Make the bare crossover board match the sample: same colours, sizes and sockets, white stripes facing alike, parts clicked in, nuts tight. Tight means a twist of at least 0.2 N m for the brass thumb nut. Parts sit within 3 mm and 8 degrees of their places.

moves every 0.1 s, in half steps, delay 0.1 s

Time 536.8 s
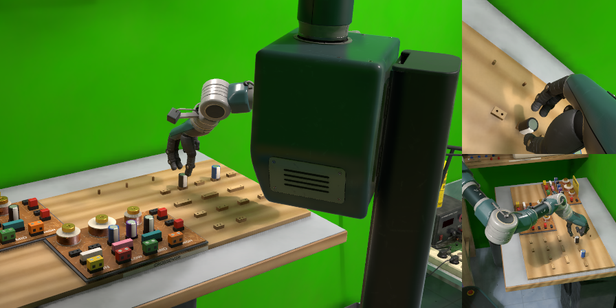C521 R476659637500600500439500579031t515523624i523570625m506570625r490540566l478539559e572593600

R501518496
hold
hold
hold
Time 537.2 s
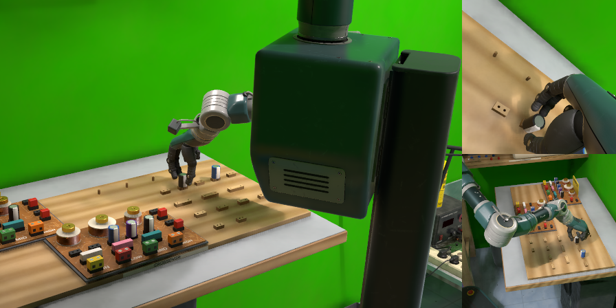C521 R477664637500600500439500579031t515523624i523570625m506570625r490540566l478539559e571597599

Rt500505500i500496500m500496500
hold
Ri500496500m500496500
Rt500504500i500496500m500496500
Ri500496500m500496500
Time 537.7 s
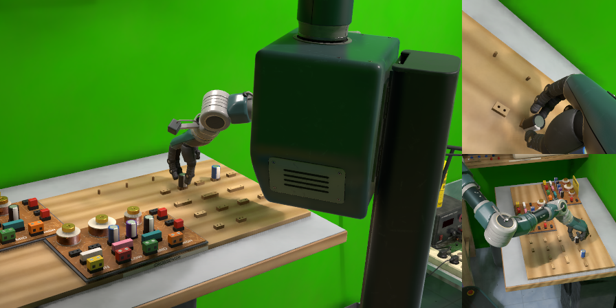C521 R477664637500600500439500579023t515528624i523566625m506566625r490540566l478539559e571597599

Rt500504500i500496500m500496500
Rt500504500i500496500m500496500
Rt500499500i500498500m500501500
Rt500507498i500497499m500497499r500500499l501500499
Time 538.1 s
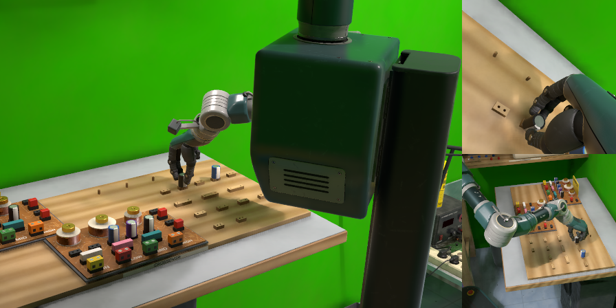C521 R477664637500600500439500579017t515530625i524562626m506562625r490540566l478539559e571597599

R501500498t501516495i499494498m499494497r500500497l501501497
Rt502519494i499493498m499492497
R501498496t502514496i499494498m500494498r500500497
R501490496i499493498m500493498r500500497l500500498
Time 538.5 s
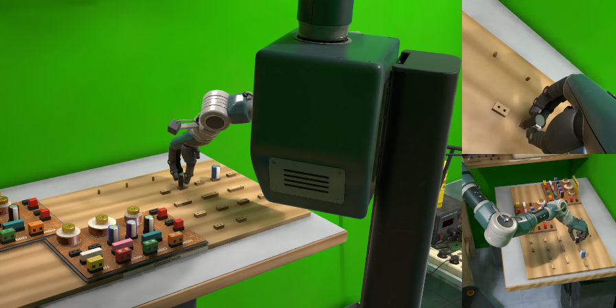C521 R477664637500600500439500579014t515532624i524562625m506562625r490540564l479540557e571597599

R501478496m500493497l500500498
R500458494r500500497l500501498
R497436489t501514496r500500497l501501498
R485432463
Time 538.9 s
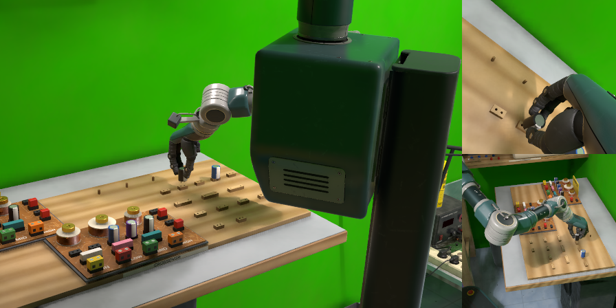C521 R476658637500600501439499579014t515532624i524561625m506561625r490540561l479540554e572594600

R467450426t501515495r500501497l500501498
R452474394t501516495i498492497m500492497l500500498
R443488378t502518494i498491497m500491497l500500498
R438494373t502520493i498490496m500490496r500501499l500501499
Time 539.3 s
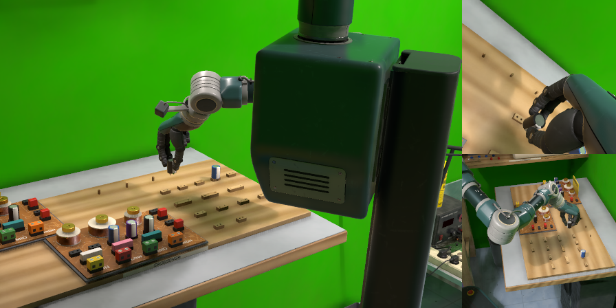C521 R469649621500600501439499579014t515532624i524561625m506561625r490541557l479541552e569595601

R440500373l500501499
R442502374r500501499
R443502372
R443498372e411564458
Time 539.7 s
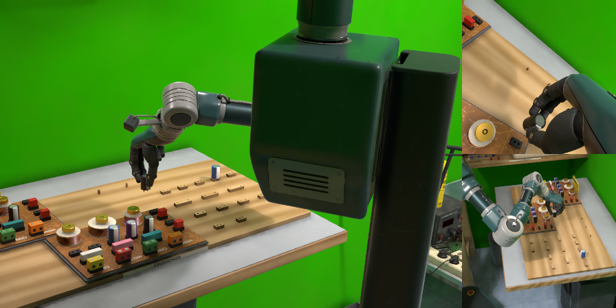C521 R457649596500600501439499579014t515532624i524561625m506561625r490542556l478542551e555612595

R445496373r499502499e406556453
R444498375e404550446
R443500372e403546437
R449512387e419536438
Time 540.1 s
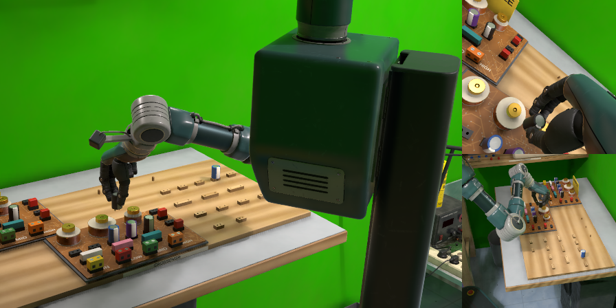C521 R445649570500600501439499579014t515532624i524561625m506561625r490543556l478542551e536625585

R463532414e450528448
R479544447e480522466
R493544475
R501532492
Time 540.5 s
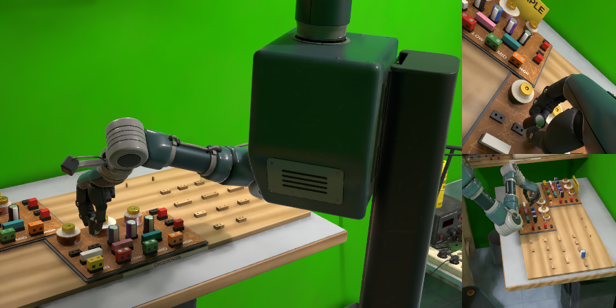C521 R438656555500600501439499579014t515532624i524561625m506561625r489543556l478542551e524631574

hold
hold
hold
Re498490512
Re493476527
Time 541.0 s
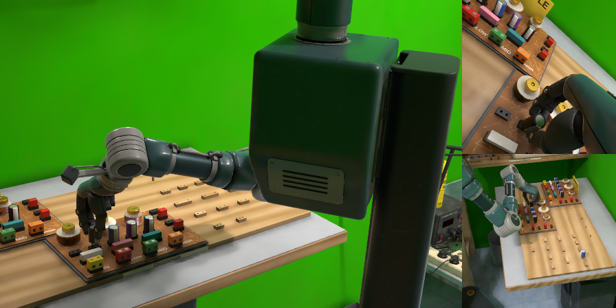C521 R438659554500600500439500579014t515532624i524561625m506561625r489543556l478542551e525632573

Re487466540
R501500498e487464540
Re491476527
hold
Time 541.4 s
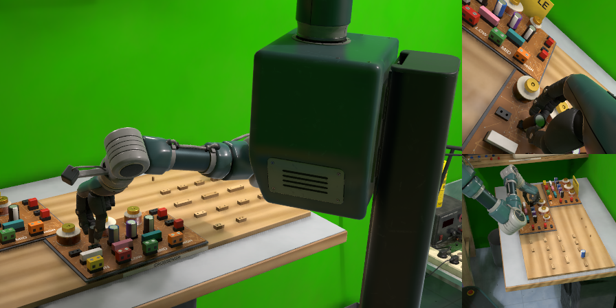C521 R438659554500600501439499579014t515532624i524561625m506561625r489543556l478542551e522626579

hold
hold
hold
R503502499504502499500
R503504499506504500500
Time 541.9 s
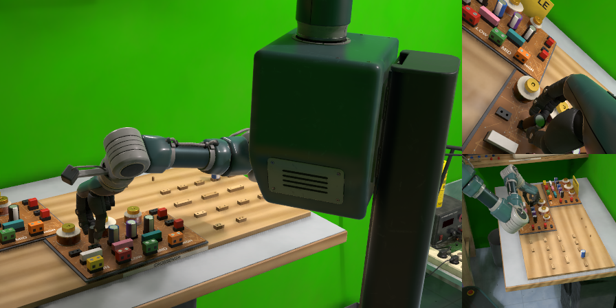C521 R438659554500600500439500579014t515532624i524561625m506561625r489543556l478542551e522625580

R503506499
R502506501502502501500
R502508501
R501512498
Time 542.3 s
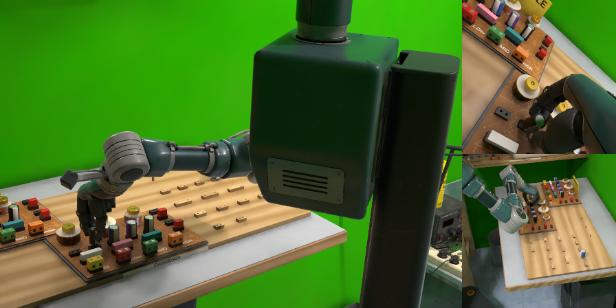C521 R438660555500600503440497580014t515532624i524561625m506561625r489543556l478542551e522626579

hold
hold
hold
R501510498
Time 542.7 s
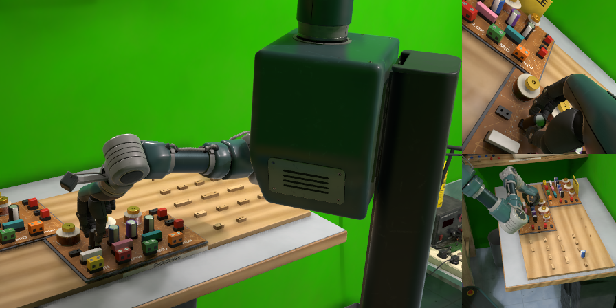C521 R438661555500600503441497580014t516532624i524561625m506561625r489543556l478542551e522626579

R501514498
R501516498
R501514498
hold
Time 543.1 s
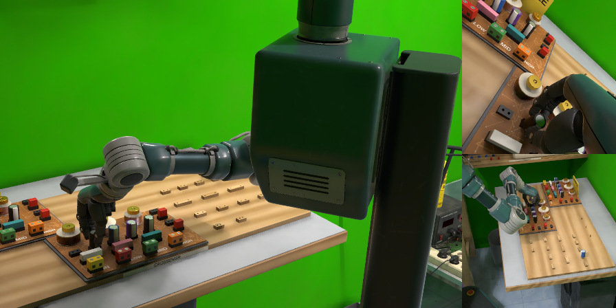C521 R438662555499600503441497580013t516532624i524560624m506561625r489543556l478542551e522626579

hold
R498506499t501510497i499496499m500495498
R498502499t500501500i500500501m500499500
R501498498t500499500i500501500m500501500
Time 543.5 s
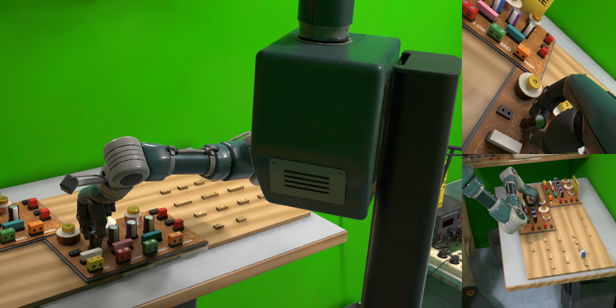C521 R438662555500600503441497580014t516531624i524560624m506561624r489543556l478542551e522626579

R501492498t500499500i500502500m500502500
R501480496t500499499i500503499m500503500
R503468499t500499500i500503500m500503500
R514458515t500495499i500506500m500506500r500498504l500499503
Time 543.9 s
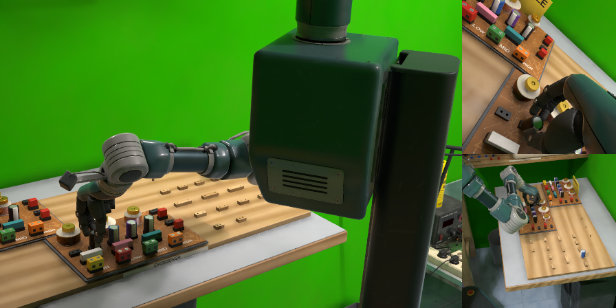C521 R438659555500600503441497580020t516528624i524563624m506563625r489543556l478542551e521626579

R527456538t499495500m500506500r500499503
R545470569i500504500r500498507l501498506e556464554
R556486592i500502501m500502501r500500504l500499503e584452565
R564496607i500502501r500500504l500500503e600442566
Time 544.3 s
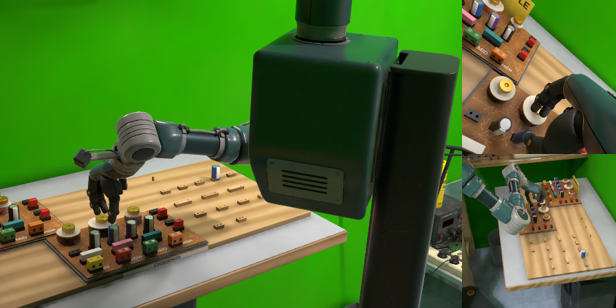C521 R444653565500600503440497580030t515524624i524568625m506569625r490541561l478540555e527622585

R566498608498498499500r500500502l500500502e604432561
R564498607r500500502e602422554
R564498607e596410548
R566498608r500500501l501500501e589396542
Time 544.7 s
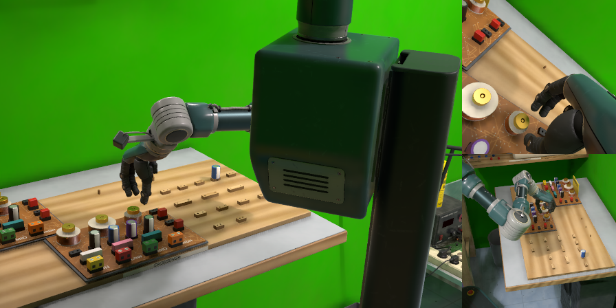C521 R457652588500600502440498580032t515523624i524570626m506570626r490541564l478540558e547608598

R570496609r500499501
R570496609
R570498607497500501500r500499501l500499501
R568500606
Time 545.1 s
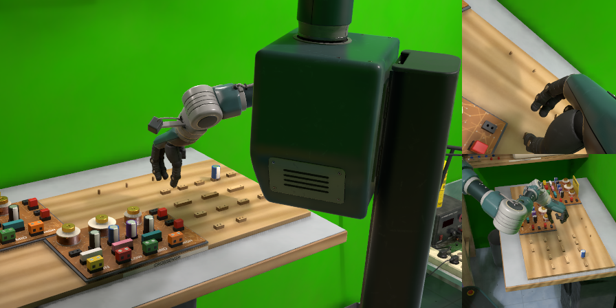C521 R471652611500600502440498580032t515523624i524570626m506570626r490541565l479540559e564586605

R566498608
R564500607
R565500610500500500500
R565502603
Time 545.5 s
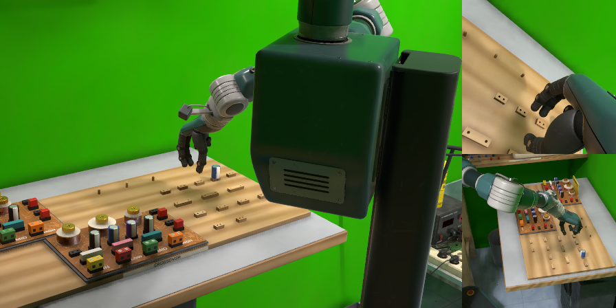C521 R485653633500600501440499580032t515523624i524570626m506570626r490540566l478539559e570561607

R562508594500498500500
R547532568
R529552541500500500500
R512554514
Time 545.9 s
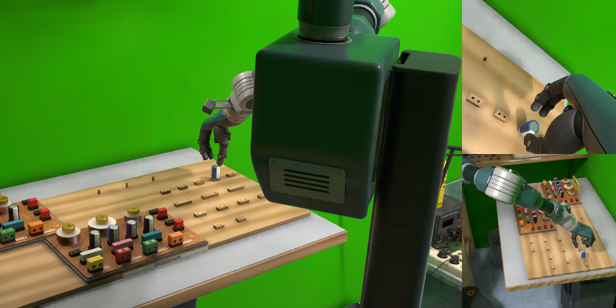C521 R496657651500600500439499579032t515523624i524570626m506570626r490540566l478539559e569554606

R503540503
R499520497
hold
R501498496
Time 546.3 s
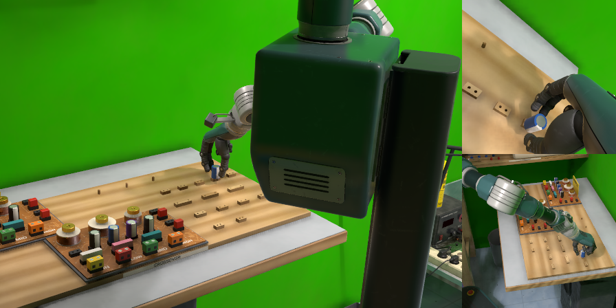C521 R496664652500600500439500579032t515523624i524570626m506570626r490540566l478539559e570562607

hold
hold
R503498499
R504498499
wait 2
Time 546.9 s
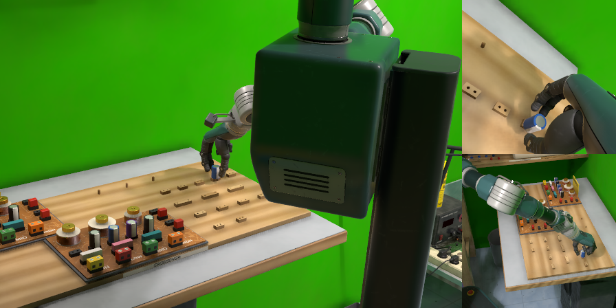C521 R496664653500600500439499579032t515523624i524570626m506570626r490540566l478539559e570563607

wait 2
Rt500502501i500497500m500497500
Rt500504501i500495500m500494500
Rt500505500i500494500
Rt500506500i500494500m500494500
Rt500506500i500494500m500494500
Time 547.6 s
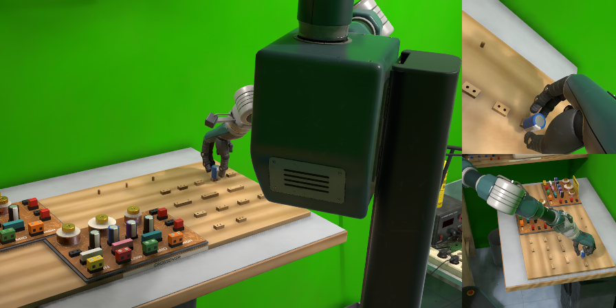C521 R497664653500600500439499579024t515526625i524566626m506565626r490540566l478539559e570562607

Rt500505500i500494500m500494500
Rt500502499i500498499m500499499
Rt501510497i499496498m500496498r500500499l501500499
Rt502518494i499493497m500493496r500500497l501500497
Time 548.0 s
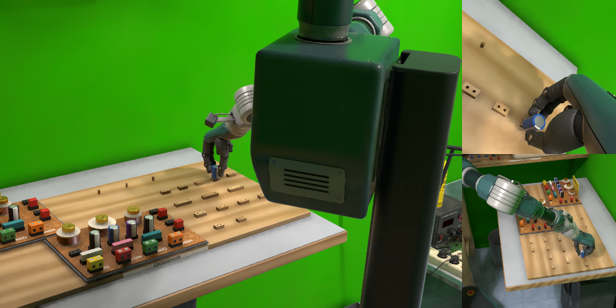C521 R497664653500600501439499579017t515529625i524561626m506561626r490540566l478539559e570562607

Rt502523492i498490496m499490495
Rr500500497
Ri498489497m499490496r500500497l501501497
R501498498
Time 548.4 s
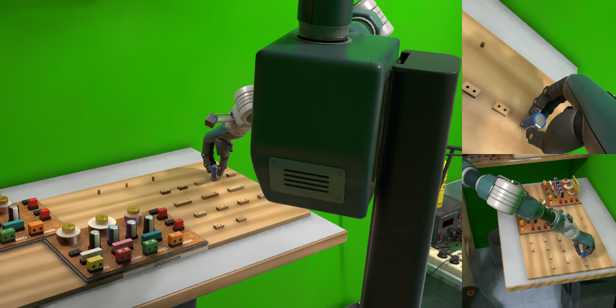C521 R497664653500600500439500579014t515532624i524561625m506560625r490540563l479539557e570562607

R501496498t502520493r500500497
R501492498i498489496r500501497l500500498
R501484498
R501472498
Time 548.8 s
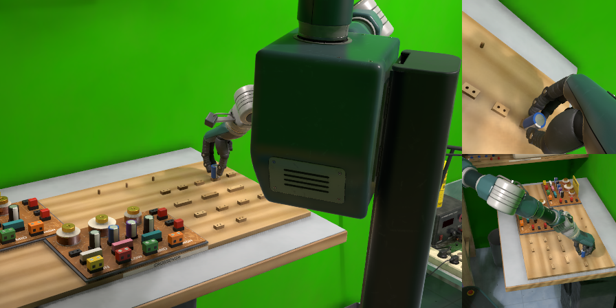C521 R496664653500600500439500579013t515532624i524561626m506560625r490540559l479540554e570562607

R498450493r500501498l500501498
R491434482
R473438453
R456456423r500501499l500501499
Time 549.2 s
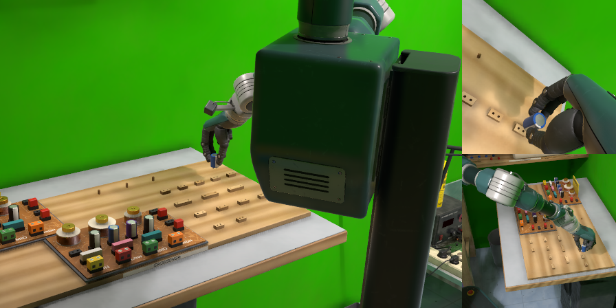C521 R495655652500600501439499579013t515532624i524561625m506559625r490541557l478541552e569554606

R440478400
R434492392
R433498388
R435498389
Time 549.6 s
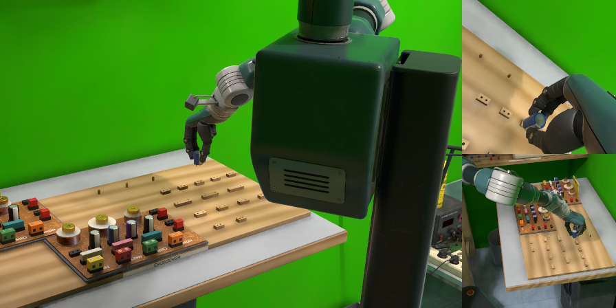C521 R484649634500600501439499579013t515532624i524561625m506559625r490542556l478542551e570557606

R433498388
R430498387
R426498385
R426500384
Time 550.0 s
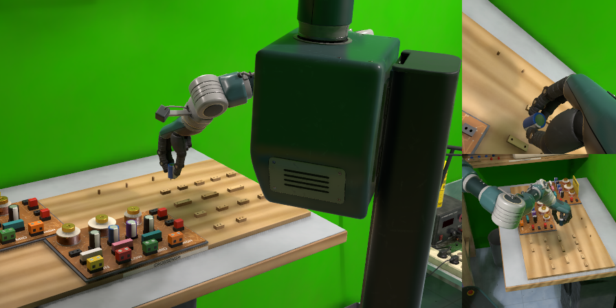C521 R470649612500600501439499579013t515532624i524561625m506559625r490542556l478542551e566582606

R426502384e412612467
R428502384
R427500388
R426502390
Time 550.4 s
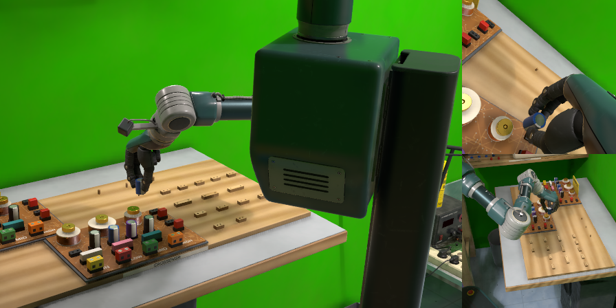C521 R455649588500600501439499579013t515532624i524561625m505559625r490542556l478542551e548607599

R426500390i497488496r499501500
R429498389e393544440
R433498388e398534437
R440504394e410528435
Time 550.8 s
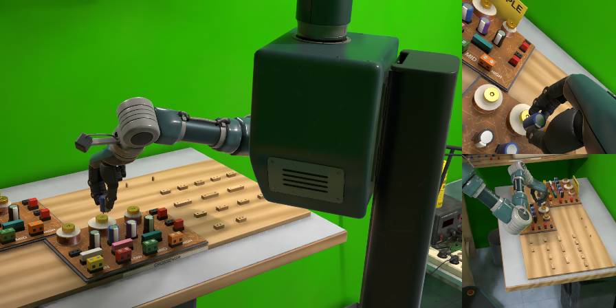C521 R440649566500600500439500579013t515532624i524561625m505559625r490543556l478542551e525620586

R454526416e440524445
R469544446
R487548475
R499538491
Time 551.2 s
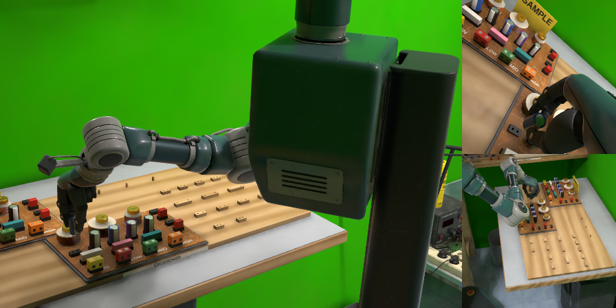C521 R429654549500600501439499579013t515532624i524561626m505559625r489543556l478542551e512625575

R503522499
hold
hold
hold
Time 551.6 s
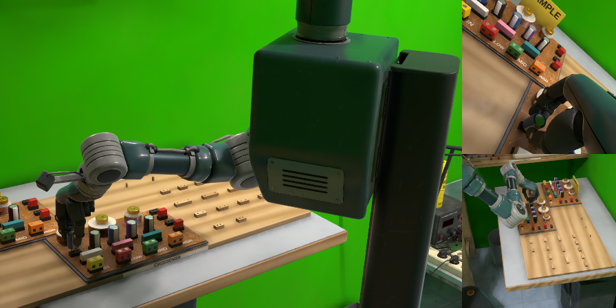C521 R429659548500600501439500579013t515532624i524561626m505559625r489543556l478542551e513627574

R504500495503496503500t501520493
R506502496504494506500
R505506497503494503500
R503506499
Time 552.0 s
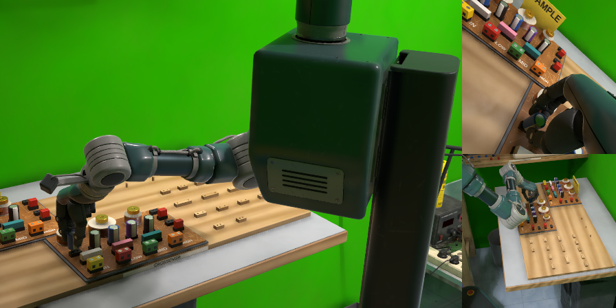C521 R429660548497600502437497578013t515532624i524561626m505559625r489543556l478542551e514627574

R501508498
R501510498
hold
R501508498
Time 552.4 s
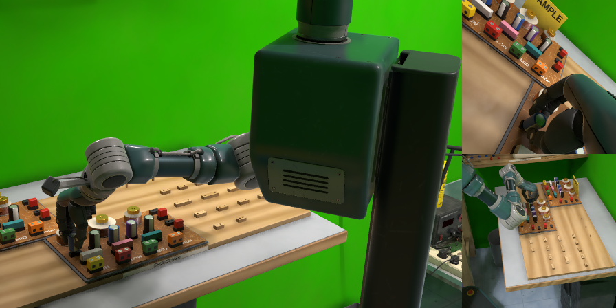C521 R429661548497600502436497577013t514532624i524561625m505559625r489543556l478542551e515627574

hold
hold
R503508499
R503514499
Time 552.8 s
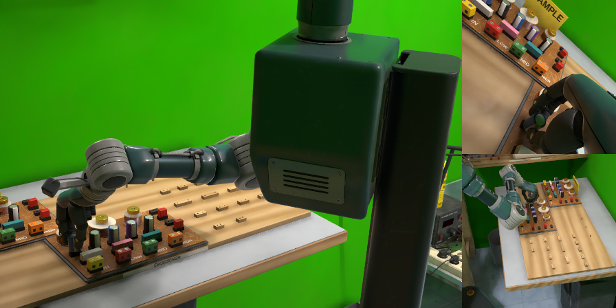C521 R429661548498600502436497577013t514532624i524560625m505559625r489543556l478542551e515627574

R503516499
R501518496
hold
hold
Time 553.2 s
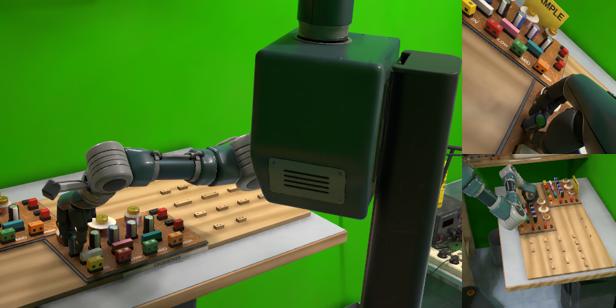C521 R429662548497600502437496577013t514532624i524560625m505559625r489543556l478542551e515627574

R501506498t501515496i498491497m500494498
R501502498t500505499i499497499m500498499
R501498498t500499500i500501500m500501500
R503494499t500499500
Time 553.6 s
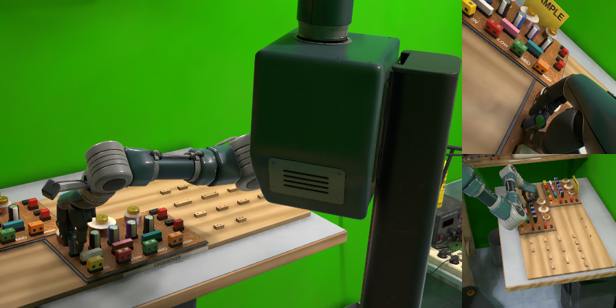C521 R429662548498600502437497577014t514531624i523560625m505559625r489543556l478542551e515627574

R503484499t500499500i500502500m500502500
R503470497t500499500i500502500m500503500
R503452497t500495500i500507500m500507500r500499501l500499501
R509438497t501493500i500507500m501508500r500500503e485482514
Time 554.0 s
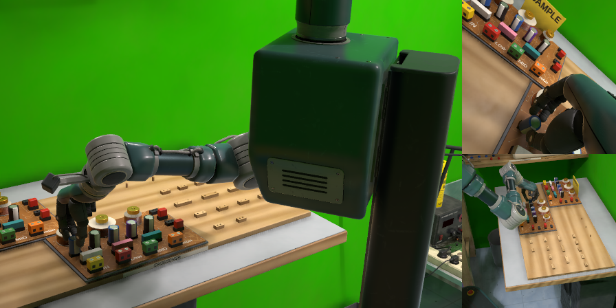C521 R430658548498600502437497577019t514529624i524563626m505562625r489543556l478542551e514627574

R527428500t501496500r500498506l500499504
R551426504r500499504l501499503
R574436505499500497500r501497504l501499506
R587450505r501498503
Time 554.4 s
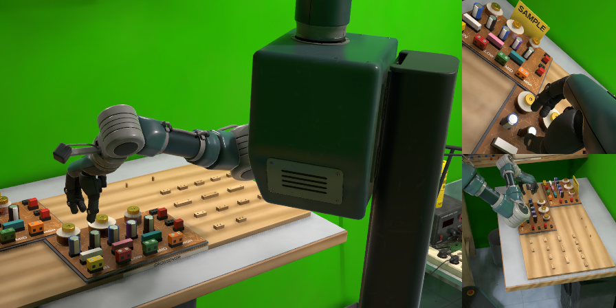C521 R437644549497600502436497577031t515524624i524570626m506569625r490541561l478540554e514624578

R592458507499500497500r500499503l501499504e539456561
R592460509499500497500r500500502l500500502e531408592
R587460511e525390592
R577466508r500501501l500500501e526406569
